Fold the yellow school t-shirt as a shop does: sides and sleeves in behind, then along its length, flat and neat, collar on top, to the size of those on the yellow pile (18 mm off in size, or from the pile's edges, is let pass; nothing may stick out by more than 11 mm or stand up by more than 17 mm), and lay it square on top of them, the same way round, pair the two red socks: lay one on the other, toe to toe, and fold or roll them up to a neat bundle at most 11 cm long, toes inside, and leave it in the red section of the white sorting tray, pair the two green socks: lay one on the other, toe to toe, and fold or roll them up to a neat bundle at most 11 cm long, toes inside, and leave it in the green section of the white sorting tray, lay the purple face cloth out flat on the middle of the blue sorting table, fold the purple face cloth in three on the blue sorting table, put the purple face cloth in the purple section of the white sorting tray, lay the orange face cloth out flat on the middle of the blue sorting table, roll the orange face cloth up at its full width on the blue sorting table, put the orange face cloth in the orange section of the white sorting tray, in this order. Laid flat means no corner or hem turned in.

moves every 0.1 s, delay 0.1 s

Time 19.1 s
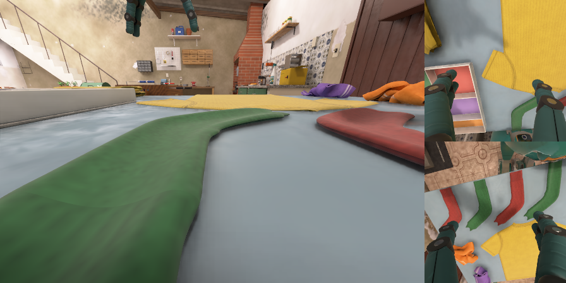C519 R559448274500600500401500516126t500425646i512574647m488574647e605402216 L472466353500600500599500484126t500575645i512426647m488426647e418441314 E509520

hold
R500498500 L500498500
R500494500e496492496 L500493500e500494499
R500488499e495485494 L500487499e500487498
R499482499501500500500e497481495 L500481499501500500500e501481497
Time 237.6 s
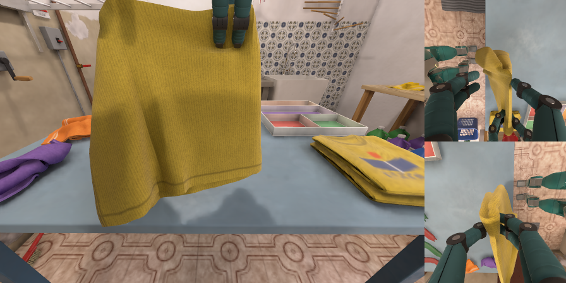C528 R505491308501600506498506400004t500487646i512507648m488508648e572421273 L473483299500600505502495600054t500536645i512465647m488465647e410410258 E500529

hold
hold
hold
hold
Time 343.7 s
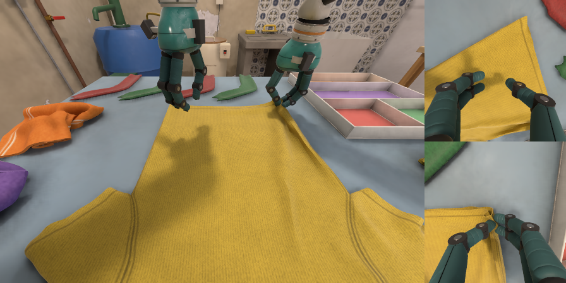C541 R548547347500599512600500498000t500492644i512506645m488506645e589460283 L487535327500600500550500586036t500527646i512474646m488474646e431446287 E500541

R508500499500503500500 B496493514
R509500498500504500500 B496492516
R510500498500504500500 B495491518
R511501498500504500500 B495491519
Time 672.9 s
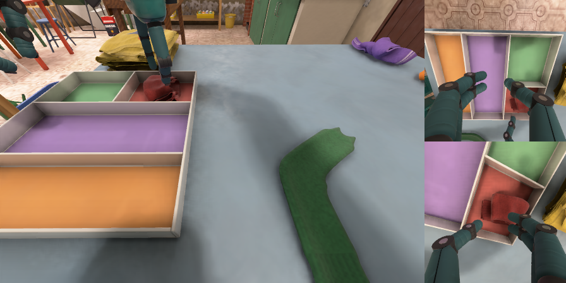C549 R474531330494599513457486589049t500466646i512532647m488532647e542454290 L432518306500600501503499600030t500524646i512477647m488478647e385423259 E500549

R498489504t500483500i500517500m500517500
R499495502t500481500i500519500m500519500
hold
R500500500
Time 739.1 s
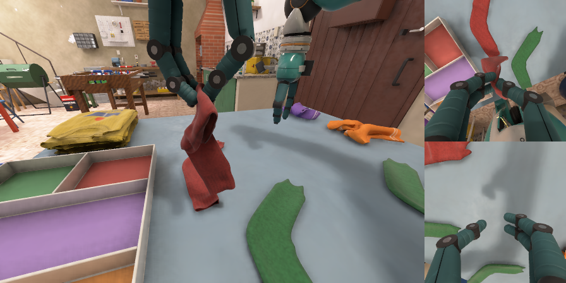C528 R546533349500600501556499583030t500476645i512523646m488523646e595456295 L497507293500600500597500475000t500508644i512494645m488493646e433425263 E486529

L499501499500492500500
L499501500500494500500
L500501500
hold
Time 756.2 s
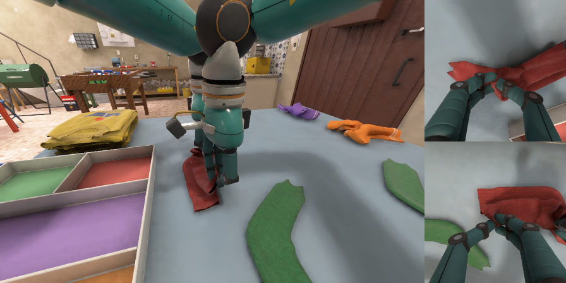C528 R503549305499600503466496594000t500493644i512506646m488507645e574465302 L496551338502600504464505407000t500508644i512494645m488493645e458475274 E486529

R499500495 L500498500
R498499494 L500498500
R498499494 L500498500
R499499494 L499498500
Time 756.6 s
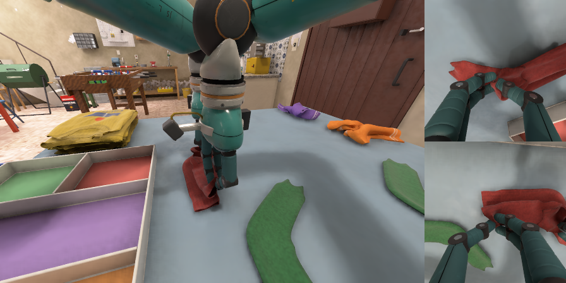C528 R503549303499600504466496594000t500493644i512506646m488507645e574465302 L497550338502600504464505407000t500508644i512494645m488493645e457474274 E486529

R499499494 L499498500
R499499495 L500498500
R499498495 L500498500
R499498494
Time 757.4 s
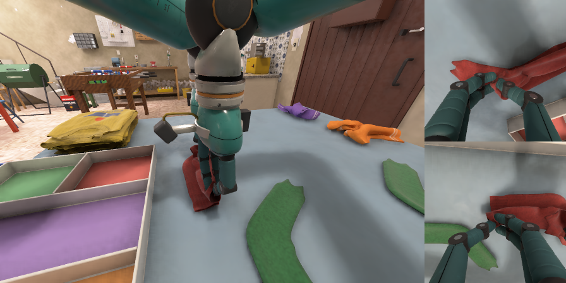C528 R502548299499600504466496594000t500493644i512506646m488507646e573465303 L496549338502600504464505407000t500508644i512494645m488493645e456473274 E486529

hold
L500499500
R500500499
hold
hold
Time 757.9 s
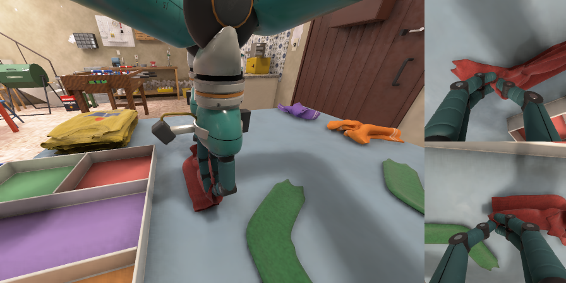C528 R501548298499600503466496594000t500494643i512506646m488506645e572465303 L496548338502600504464505407000t500508644i512494645m488493645e456472274 E486529

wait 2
R499498500 L499497500
R499496500 L498495499
R497492501 L496492499500499500500
R495490501 L495490499500498500500
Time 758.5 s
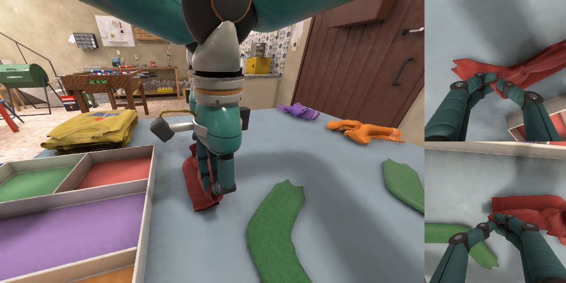C528 R501546298499600503466496594000t500494643i512506646m488506645e572464303 L495546337502600504465505406000t500508644i512494645m488493645e454471274 E486529

R494490501 L495490499
R494492500 L495492499500498500500
R494494500 L495493500
R493496499 L494493500
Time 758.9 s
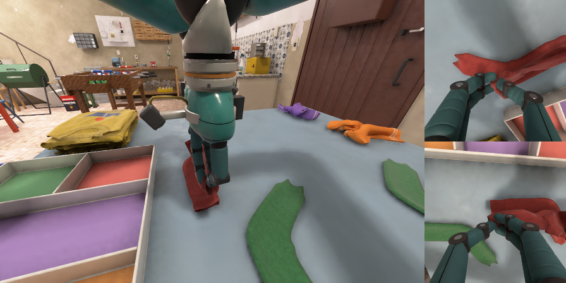C528 R498542299499600503466496594000t500494643i512506646m488506645e570462303 L493542337502600505467505406000t500508644i512494645m488493645e451468275 E486529

R490497499 L491494499
R488496498 L489495498
R487496497 L488496498
R488497497 L490497497
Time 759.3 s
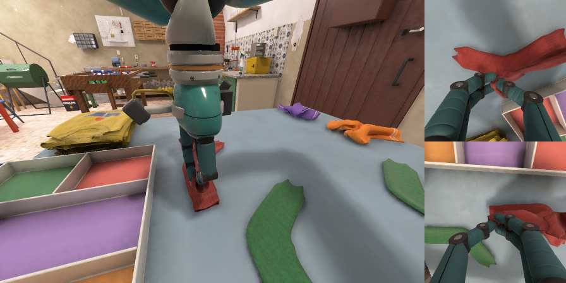C528 R493541298499600503466496594000t500494643i512506646m488506645e566462303 L489540336502600505467505406000t500508644i512494645m488493645e445465275 E486529

R492498498 L493498498
R496499499 L495499499
R499503500 L499503500
R502506501 L501507501
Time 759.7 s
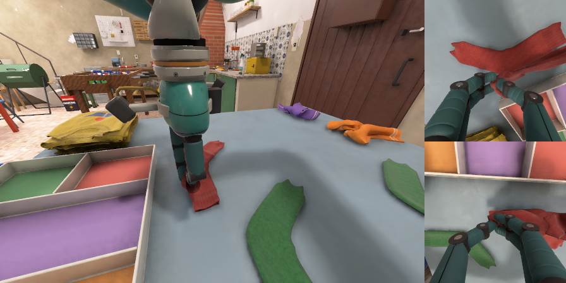C528 R491541297499600503466496594000t500494643i512506646m488506645e563462303 L487540336502600505467505406000t500508644i512494645m488493645e443465275 E486529

R504510502 L503510501
R504511502 L504511501
R505512501 L504511501
R505510501 L504510501
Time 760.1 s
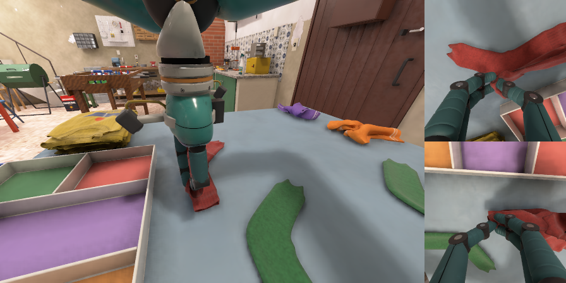C528 R493545298499600503466497594000t500494643i512506646m488506645e564464303 L488544336502600504467505406000t500508644i512494645m488493645e445468275 E486529

R505509501 L506509502
R506508501 L507508502
R507508501 L507507502
R507508502 L507506502
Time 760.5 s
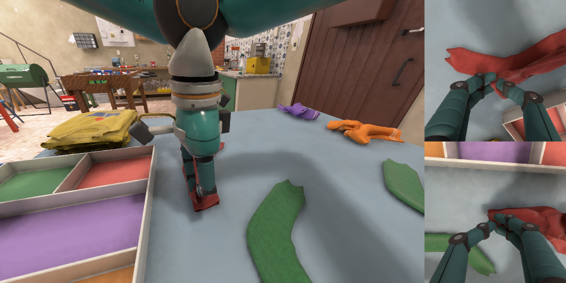C528 R495549299499600503466496594000t500494643i512506646m488506645e567466303 L491548337502600504467505406000t500508644i512494645m488493645e449471275 E486529

R507508502 L508506502
R508507501 L508507502
R508507502 L509507501
R507507502 L508507502
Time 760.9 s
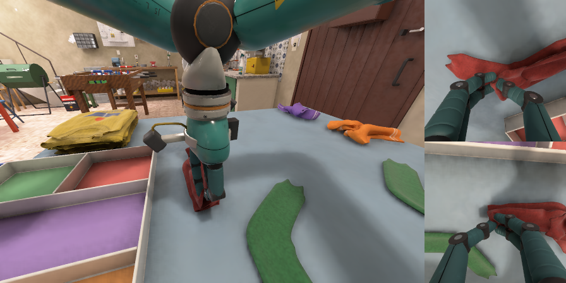C528 R499552299499600503466496594000t500494643i512506646m488506645e569468303 L494551338502600504467505406000t500508644i512494645m488493645e454474274 E486529

R506506502e503499500 L507506502
R506505501 L506505502
R505504501 L504503502
R504503500 L504502501
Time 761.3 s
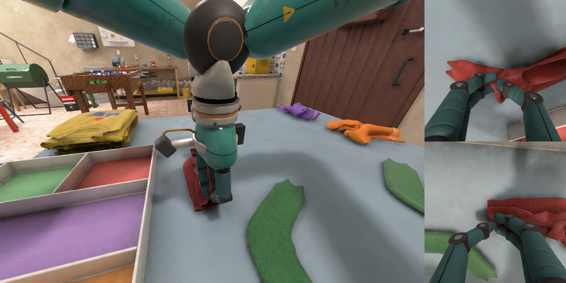C528 R501554300499600503466496594000t500494643i512506646m488506645e571468303 L497553338502600504467505406000t500508644i512494645m488493645e459476273 E486529

hold
R500501500
hold
hold
R500497500 L500497501
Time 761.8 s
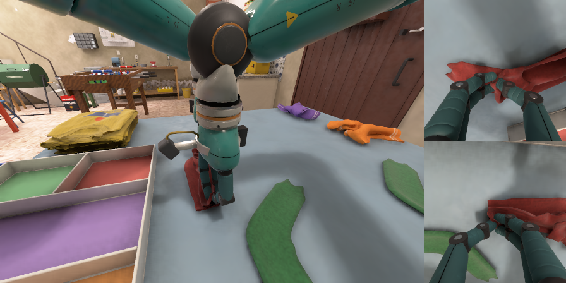C528 R502555300499600503466496594000t500494643i512506646m488506645e571468303 L497553338502600504467505406000t500508644i512494645m488493645e460477273 E486529

R499493501 L500495501
R499489501 L500491501
R499488501 L500488500
R499486501 L500486500
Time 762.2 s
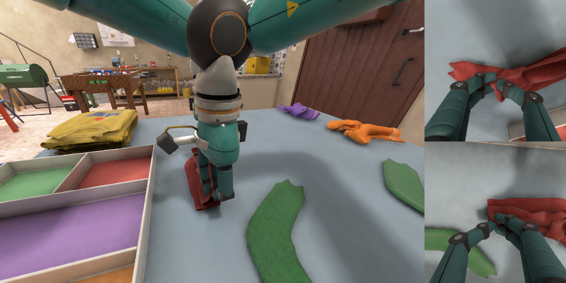C528 R501551300499600503466496594000t500494643i512506646m488506645e572466303 L497550339502600504467505406000t500508644i512494645m488493645e459474273 E486529

R498486501499500499500 L500488500500499500500
R498486501 L499488500
R497487501 L497487499
R497487500 L496486499
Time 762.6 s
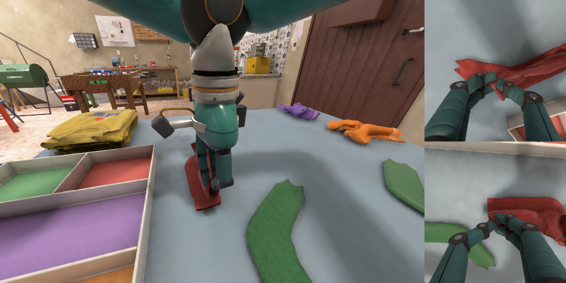C528 R501545301500600503466497594000t500494643i512506646m488506645e571463303 L497545339501600505468505405000t500508644i512494645m488493645e456470274 E486529

R497487500 L497486498
R496487499 L496486498
R495487499 L495487497
R494488498 L494489498
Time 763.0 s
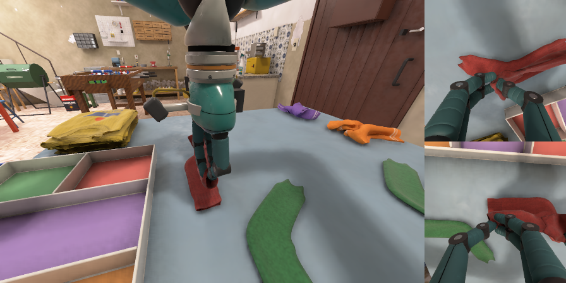C528 R499540301500600503466497594000t500494643i512506646m488506645e570460303 L495539338501600505468505405000t500508644i512494645m488493645e452466275 E486529

R494490498 L494491499
R493492498 L492492498
R491492498 L491493497
R488493498 L489494497
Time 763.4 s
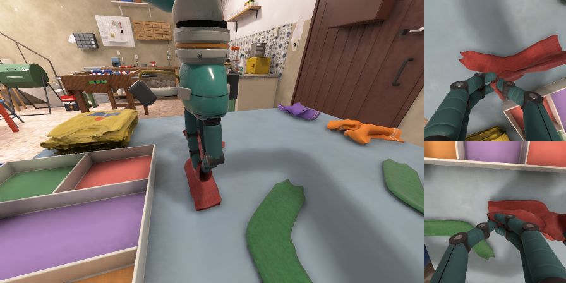C528 R496536300500600503466497594000t500494643i512506646m488506645e568458303 L492535337501600505468505405000t500508644i512494645m488493645e447463275 E486529

R487494498 L488495497
R488496497 L489496497
R490498497 L490497497
R492499497 L492498498
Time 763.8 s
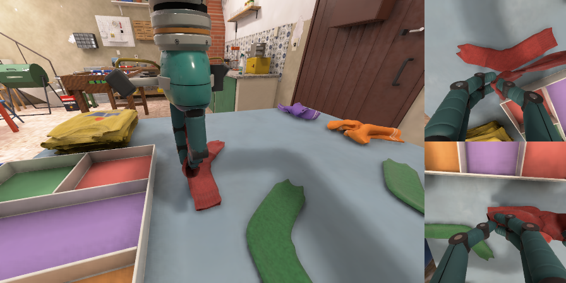C528 R491533299500600503466497594000t500494643i512506646m488506645e563457303 L488533336502600505468505405000t500508644i512494645m488493645e441460275 E486529

R493499497 L494499499
hold
hold
L500500500
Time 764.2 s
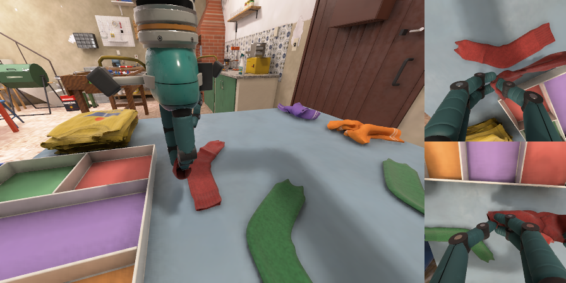C528 R489533298500600503466497594000t500494643i512506646m488506645e561457303 L486532335502600505468505405000t500508644i512494645m488493645e440460274 E486529

hold
hold
R500501500500499502500 L500501500
R500503500500499505500 L500503500
R502504501499499508500 L501505500
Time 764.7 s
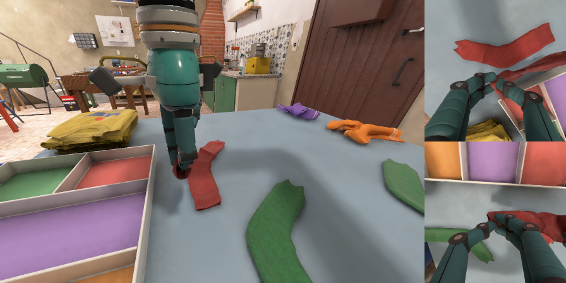C528 R489534298496600503465496594000t500494643i512506646m488506645e563458303 L486533335502600504468505405000t500508644i512494645m488493645e440460274 E486529

R503505501498498509500 L501505500
R503505501498498510500 L501504501
R502506501498498510500 L501504501
R502506501498498511500 L501505500
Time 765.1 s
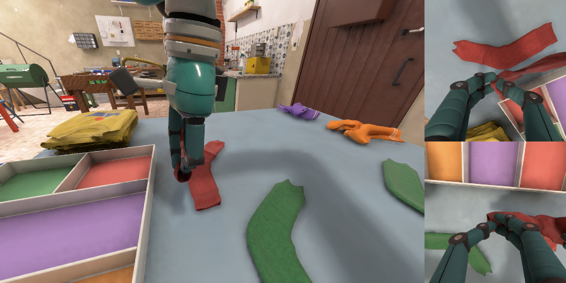C528 R489536299482598500463494593000t500494643i512506646m488506645e573462303 L486535335502600504468505405000t500508644i512494645m488493645e440462275 E486529

R502506501498498511500 L500505500
R503506502498498510500e521507496 L500506500
R503506501498498510500 L500506500
R503505500498498511500 L501506499
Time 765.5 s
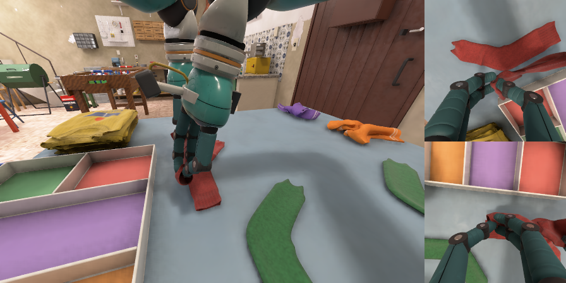C528 R490538299467594496462490592000t500494643i512506646m488506645e582466301 L486537335502600505468505405000t500508644i512494645m488493645e441463275 E486529

R503505500498498511500 L501506500
R503505501499498509500 L501505500
R502506502499498507500 L501504500
R501504502499499506500 L501502500
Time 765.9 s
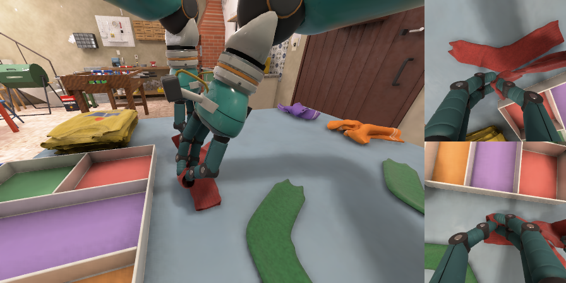C528 R491540299455589493460487591000t500494643i512506646m488506645e589470298 L486539335501600504468505405000t500508644i512494645m488493645e441464275 E486529

R501502501499499504500 L501502500
hold
R500500500500500501500
hold
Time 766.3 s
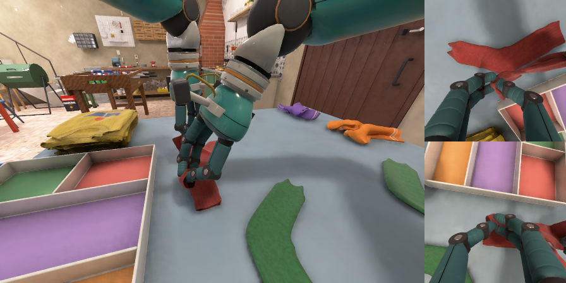C528 R491541300452587492460486591000t500494643i512506646m488506645e591471298 L487540335501600504468505405000t500508644i512494645m488493645e442465275 E486529

hold
R498502500 L498501500
R496504499 L496503500
R494506499 L495505500
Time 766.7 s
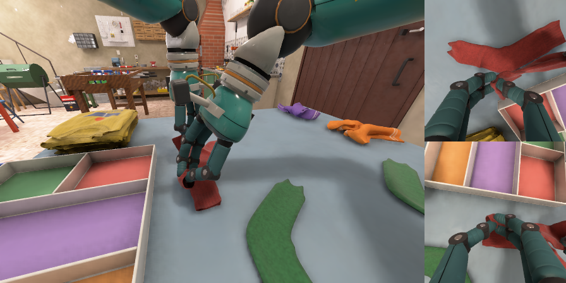C528 R490542299451587492460486591000t500494643i512506646m488506645e591472298 L486541335501600505468505405000t500508644i512494645m488493645e441465275 E486529

R494507499 L496506500501501499500
R496508499500500499500 L497507500
R498508499 L498507500
R500508500 L500507500
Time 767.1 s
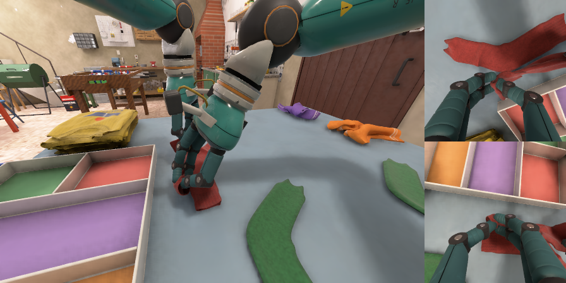C528 R488545299452587492460486591000t500494643i512506646m488506645e588474299 L485543335502600505467506406000t500508644i512494645m488493645e439466275 E486529

R501509500 L502508501
R503508500 L504508502
R506507501 L506508502
R507506502 L506508501
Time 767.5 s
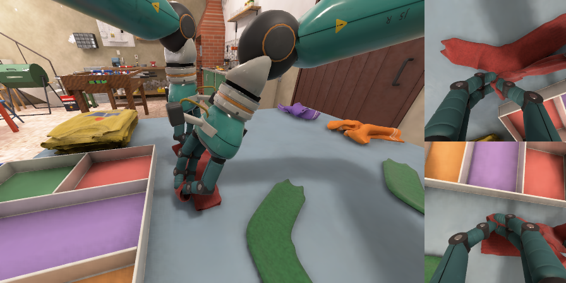C528 R490548299452587492460486591000t500494643i512506646m488506645e589476298 L486547336502600505467506406000t500508644i512494645m488493645e442469275 E486529

R507506502 L506507501
R507505501 L506505501
R507504501 L508505501
R507504501 L509505501
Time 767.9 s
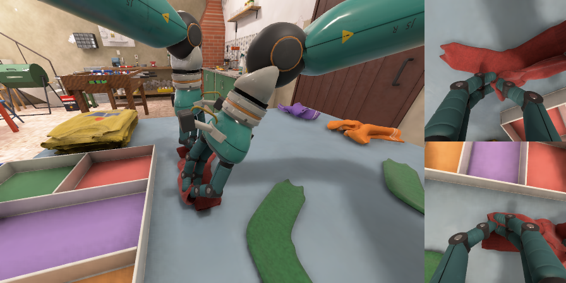C528 R493550300452587492460486591000t500494643i512506646m488506645e592477297 L489549336502600505467506406000t500508644i512494645m488493645e445471275 E486529

R508504502 L508505502
R509503503500501497500 L509504503
R508502503500502494500 L509503503
R507501502501503492500 L509503503
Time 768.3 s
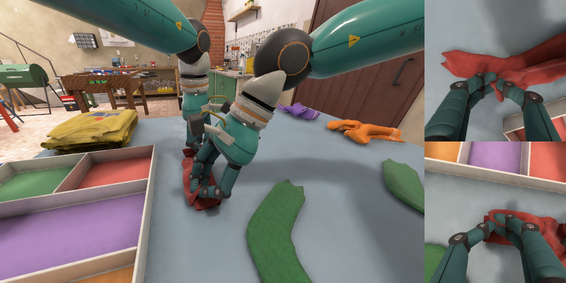C528 R496552301456589493461488591000t500494643i512506646m488506645e593476297 L493551337502600505467506406000t500508644i512494645m488493645e451473274 E486529

R507501500501503491500 L508503503
R506501500501503491500 L508502502
R506501500501502492500 L506501502
R505500501501502494500 L504501502
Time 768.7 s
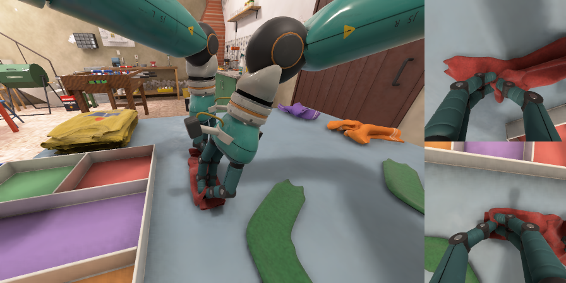C528 R499552301467594496463491593000t500494643i512506646m488506645e589474298 L496552338502600505467506406000t500508644i512494645m488493645e456475274 E486529

R503500500500501496500 L503501501
R502500500
L501500501
hold
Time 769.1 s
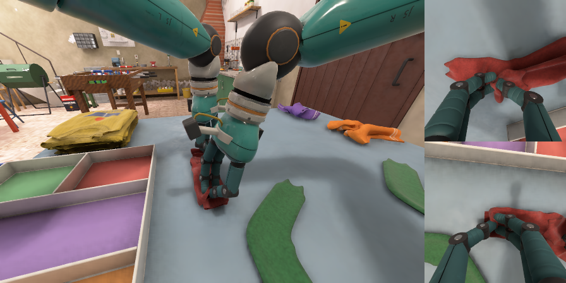C528 R500552301470595496464492593000t500494643i512506646m488506645e589473299 L497552338502600505467506406000t500508644i512494645m488493645e457476274 E486529

L500500500
hold
hold
R500498500 L500498500
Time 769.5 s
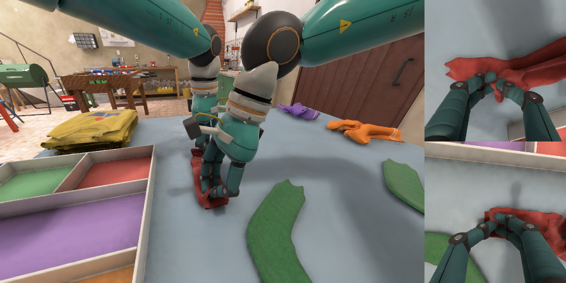C528 R500552301470595496464492593000t500494643i512506646m488506645e589473299 L497552338502600505467506406000t500508644i512494645m488493645e457476274 E486529

R500496500 L500495501
R500493500 L501492501
R501492500 L501492500499499501500
R501494500 L501493500
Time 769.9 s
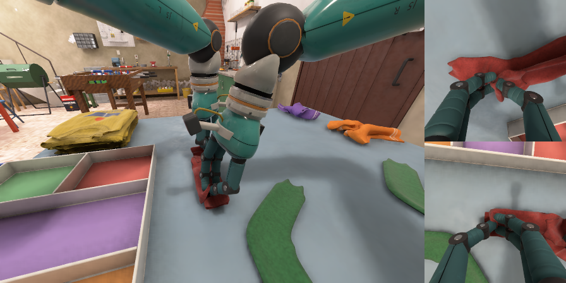C528 R501550301470595496464492593000t500494643i512506646m488506645e589472298 L497549338502600505468505406000t500508644i512494645m488493645e458474274 E486529

R502497500 L502496500
R504498501 L503499500
R507499501 L506500500
R508500501e507495497 L507501500
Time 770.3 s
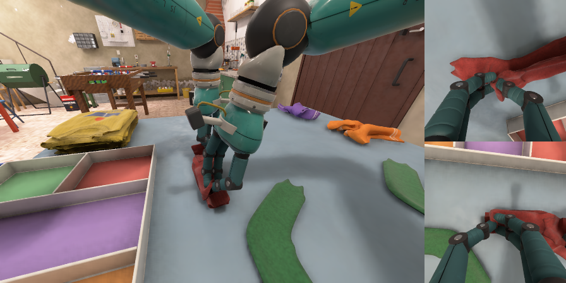C528 R502549302470595496464492593000t500494643i512506646m488506645e591471298 L498548338502600504468505405000t500508644i512494645m488493645e460474273 E486529

R507502500 L506502501
R505504500 L504504501
R504507500 L503507500
R502507500 L502507501
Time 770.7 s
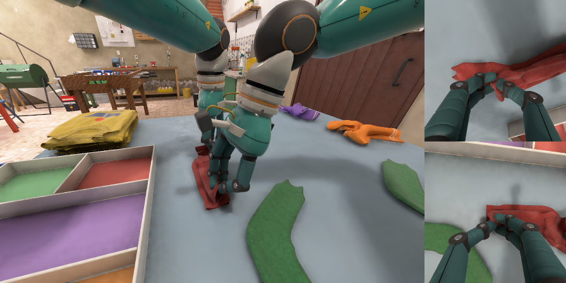C528 R504550302470595496464492593000t500494643i512506646m488506645e592470297 L500550339502600504468505405000t500508644i512494645m488493645e464476272 E486529

R502508499501501498500 L502506501
R501507499502502494500 L502505501
R500505500502502490500 L501504501
R499504500502501490500 L500503500
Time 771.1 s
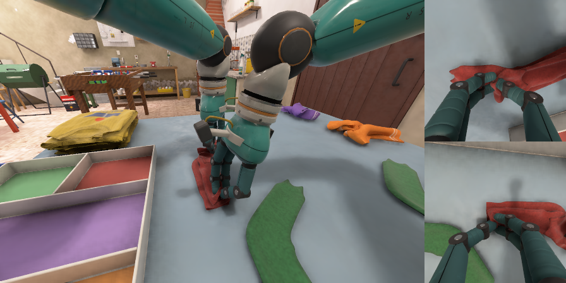C528 R505553302476597498465493594000t500494643i512506646m488506645e591472298 L501552339501600504468505405000t500508644i512494645m488493645e467478271 E486529

R500504499502501491500 L501502500
R500502499502501493500 L500501501
R500501499501501495500
R500501500
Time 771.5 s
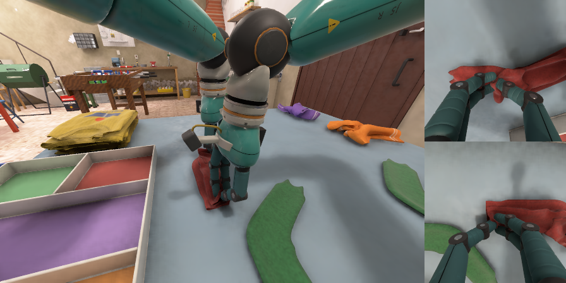C528 R506555302488599501466495594000t500494643i512506646m488506645e583471300 L501553339501600504468505405000t500508644i512494645m488493645e469479270 E486529

hold
hold
L500500500
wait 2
R501500499m500497499
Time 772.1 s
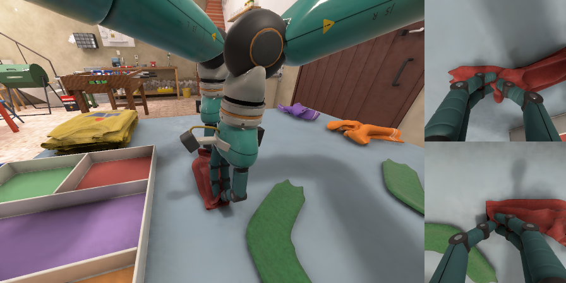C528 R506555302489599501466495594000t500494643i512506646m488506645e582471300 L501553339501600504468505405000t500508644i512494645m488493645e469479271 E486529

Rt500501500i500499499m500499500
R501500498t500495501i500504500m500504501
R501500497t500492502i500507501m500507502
R501500496t500488502i500510501m500511502
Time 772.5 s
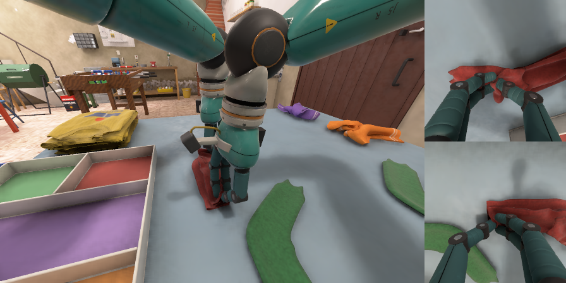C528 R506555301489599501466495594000t500492644i512508646m488508645e583471300 L501553339501600504468505405000t500508644i512494645m488493645e469479271 E486529

R501500496t500494502i500506501m500506501
R501500497t500492501i500508500m500508500
R501500497t500496500i500504500m500504500
R501499497t500494500i500506500m500506500
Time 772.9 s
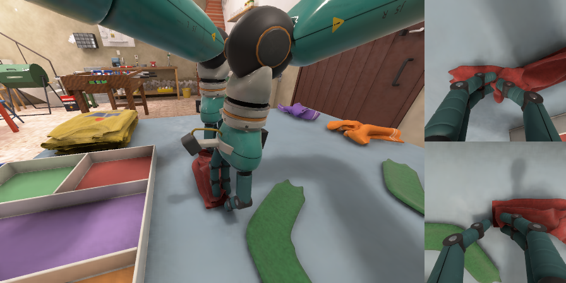C528 R506555299489599501466495594020t500481646i512518647m488518647e583471300 L501553339501600505468505405000t500508644i512494645m488493645e469479271 E486529

R501499497
R501497498t500497500
R501495498
R502492497
